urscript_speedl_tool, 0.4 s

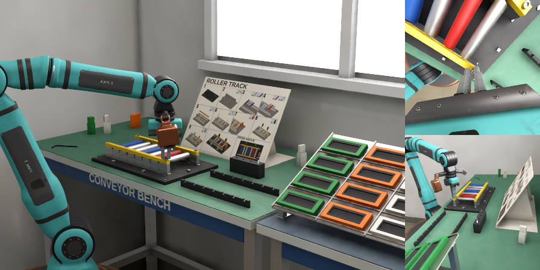R -127 608 2062, 1 100 0, 100 -1 8, 9. Base. Camera 1508, 0 25 97, 100 1 0

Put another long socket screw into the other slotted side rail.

speedl(in_tool([0.000, -0.001, 0.000, -0.01, 0.00, 2.07]), a=5)
rq_move(211)
set_base([0.000, 0.000, 0.000])
